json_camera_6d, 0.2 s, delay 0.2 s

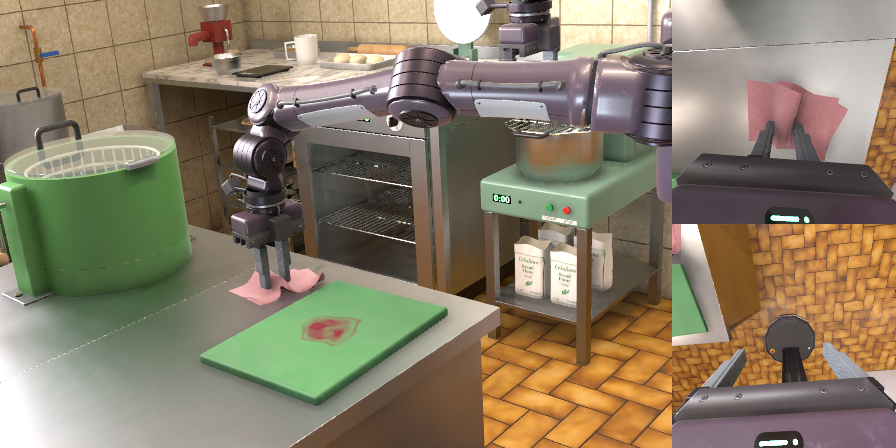R 317 -208 1396, 9 94 33, 68 -30 67, 110. L -101 88 1413, 9 94 33, 77 -27 57, 28. Camera 1443, -9 -94 -33
{"right": {"position": [0.317, -0.208, 1.396], "rotation": [-0.731, -0.162, 0.663, 0.676, -0.301, 0.672], "gripper": 0.110}, "left": {"position": [-0.101, 0.088, 1.413], "rotation": [-0.629, -0.203, 0.750, 0.772, -0.274, 0.573], "gripper": 0.028}}

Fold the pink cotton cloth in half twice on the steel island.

{"right": {"position": [0.317, -0.208, 1.396], "rotation": [-0.731, -0.162, 0.663, 0.677, -0.301, 0.672], "gripper": 0.110}, "left": {"position": [-0.099, 0.089, 1.413], "rotation": [-0.629, -0.202, 0.750, 0.772, -0.273, 0.574], "gripper": 0.028}}
